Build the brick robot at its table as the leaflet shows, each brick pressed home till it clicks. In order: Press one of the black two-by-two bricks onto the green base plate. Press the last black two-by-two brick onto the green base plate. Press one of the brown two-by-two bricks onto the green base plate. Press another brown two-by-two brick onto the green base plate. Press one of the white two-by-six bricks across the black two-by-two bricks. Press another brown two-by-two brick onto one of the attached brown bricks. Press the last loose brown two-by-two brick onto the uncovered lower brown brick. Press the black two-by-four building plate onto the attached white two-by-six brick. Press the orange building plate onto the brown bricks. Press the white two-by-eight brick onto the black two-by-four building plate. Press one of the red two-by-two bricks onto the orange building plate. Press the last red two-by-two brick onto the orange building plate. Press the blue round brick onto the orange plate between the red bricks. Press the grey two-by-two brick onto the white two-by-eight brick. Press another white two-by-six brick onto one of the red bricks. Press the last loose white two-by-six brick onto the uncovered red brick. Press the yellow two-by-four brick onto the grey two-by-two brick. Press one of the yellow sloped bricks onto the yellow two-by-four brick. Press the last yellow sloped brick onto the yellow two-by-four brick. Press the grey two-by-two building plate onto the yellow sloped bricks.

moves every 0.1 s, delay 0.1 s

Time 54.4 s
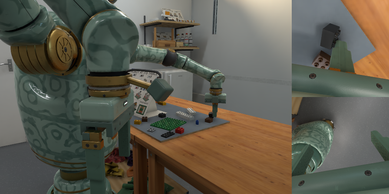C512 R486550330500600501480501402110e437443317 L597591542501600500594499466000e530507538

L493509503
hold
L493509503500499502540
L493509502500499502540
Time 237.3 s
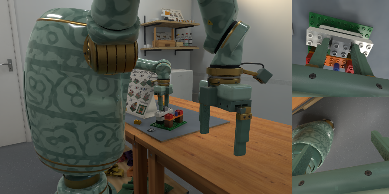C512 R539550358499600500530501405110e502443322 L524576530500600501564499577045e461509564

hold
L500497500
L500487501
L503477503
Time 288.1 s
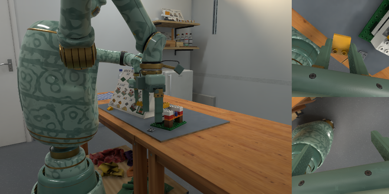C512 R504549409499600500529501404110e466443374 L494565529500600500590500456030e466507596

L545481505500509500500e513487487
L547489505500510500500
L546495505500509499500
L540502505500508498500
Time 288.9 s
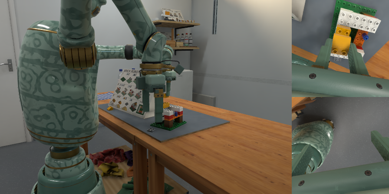C512 R504549409499600500529501404110e466443374 L526558532499600499577500436030e476499585

hold
hold
L500500500
L500501500
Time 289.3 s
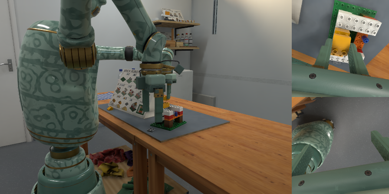C512 R504549409499600500529501404110e466443374 L526561532500600499577499436030e476501585

L500505499
L500509499501500500500
L499508500
L499506500
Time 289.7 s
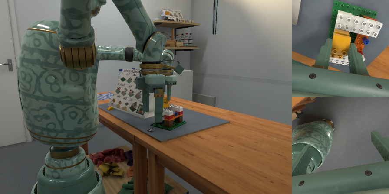C512 R504549409499600500529501404110e466443374 L526564532500600500577500436030e476502584

L499504500
L500503500
L500502500
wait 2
L500505500
L500508500
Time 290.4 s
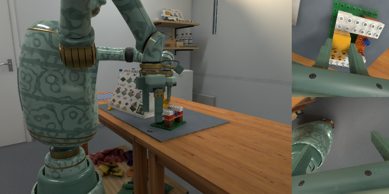C512 R504549409499600500529501404110e466443374 L526565532500600500577500436030e476503584

L499510500
L500510500
L500511500
hold
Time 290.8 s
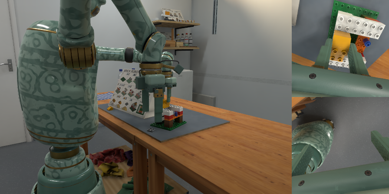C512 R504549409499600501529501404110e466443374 L526566532500600500577500436030e476503584

hold
L499505500
L499501500500500501515
L500500500
hold
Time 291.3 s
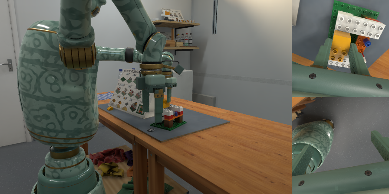C512 R504550409499600501529501404110e466443374 L526566532499600500577501436046e476503584

hold
L499497500
L499487500
L496478503500501499500
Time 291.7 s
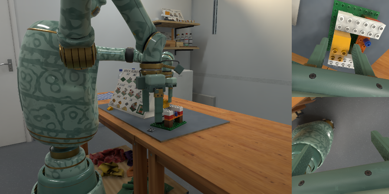C512 R504549409499600500529501404110e466443374 L526566532499600500577501436045e476503584

L484480512500502499500
L471490524500503500500
L463500531500503501500e469502535
L459506534500503501500e464506536
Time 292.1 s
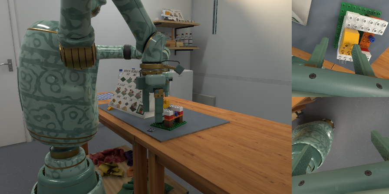C512 R504550409499600501529501404110e466443374 L520559537500600500575500434045e471499591

L457510534500503500500
L457512534500504501500
L458513534500504501500
L458513535500503501500
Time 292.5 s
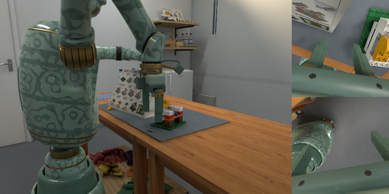C512 R504549409499600501529501404110e466443374 L503562552500600500572499430045e454501606

L457513535501503501500
L457513534501504501500
L458513534500504500500
L458513534500503500500
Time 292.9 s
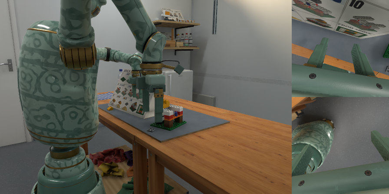C512 R504549409499600501529501404110e466443374 L485568567500600500568500427045e433502616

L458513534500503500500
L459513533500503501500
L459512534501503501500
L458512534501504500500
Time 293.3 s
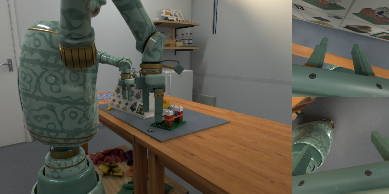C512 R504549409499600501529501404110e466443374 L468573581500600499564499424045e407502619

L459512533500504500500
L460512532500503500500
L466510528501502500500
L472508523501502501500
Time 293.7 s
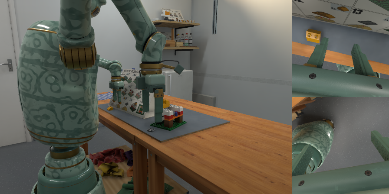C512 R504549409499600501529501404110e466443374 L450579596501600499560499420045e384500614

L479506518e479497491
L484505514500501500500e485499492
L491503508e491500495
hold
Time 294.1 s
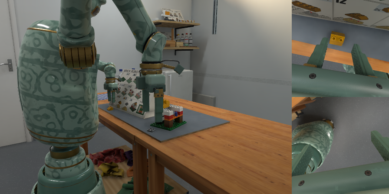C512 R504549409499600500529501404110e466443374 L441582604500600499558499419045e374498610

L500499500
hold
L499501499
L499510498501501500500
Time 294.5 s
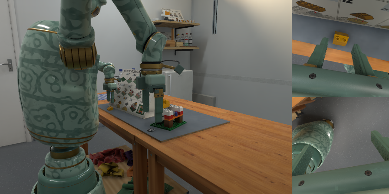C512 R504549409499600500529501404110e466443374 L440582605500600500558500419045e373498609

L499519497
L499523497
L499521499
L500514500
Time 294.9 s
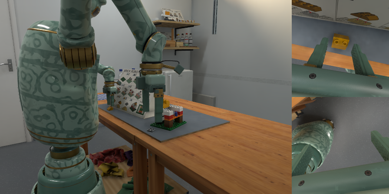C512 R504549409499600500529501404110e466443374 L439589604500600500557500418045e376499611

L500508500
hold
hold
hold
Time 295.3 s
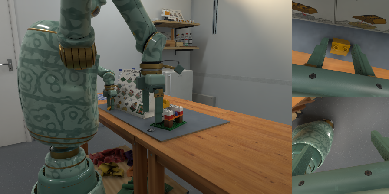C512 R504549409499600500529501404110e466443374 L439593604500600500557500418045e378500612

L500500500500500500485
hold
hold
hold
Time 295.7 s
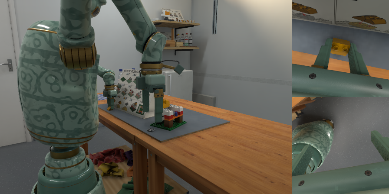C512 R504549409499600500529501404110e466443374 L439593604500600500557500418031e379500612

L499500500500500500490
L499500500500500500490
L499500500500500500490
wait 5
L500488499
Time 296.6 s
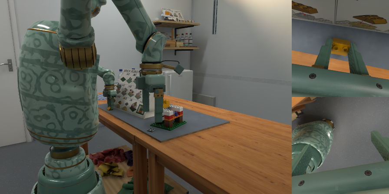C512 R504549409499600500529501404110e466443374 L439593604500600500557500418030e378499612

L501476498
L509471491500499500500
L519471483500498501500
L529475475500497501500
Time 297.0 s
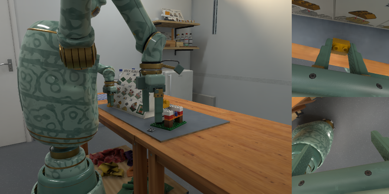C512 R504549409499600500529501404110e466443374 L440585602500600501558500418030e376498611

L535479469500497500500
L537482466500497500500
L538484465499497500500
L538486466499497500500
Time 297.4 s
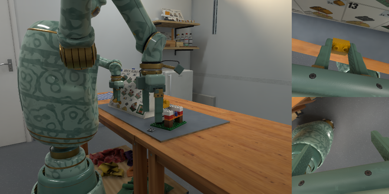C512 R504549409499600500529501404110e466443374 L454576590500600501561501421030e390501616

L538486466499497499500e556502506
L537486465500497499500e558498502
L537486465500497500500e559497498
L537487466499497500500
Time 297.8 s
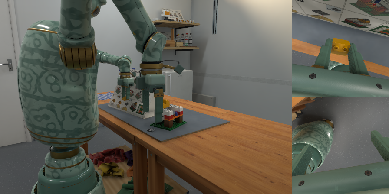C512 R504549409499600500529500404110e466443374 L471570575500600501565501424030e415502619

L538486466499496500500
L538486466500496499500
L538486465500497499500
L538486466499497499500
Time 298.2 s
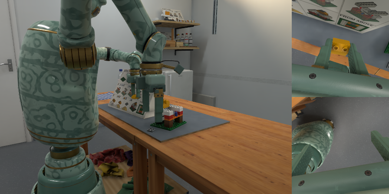C512 R504549409499600500529500404110e466443374 L487564560499600501569501428030e439501614

L537486466499497500500
L537486466500497499500
L538487466500497499500
L537488466499497499500
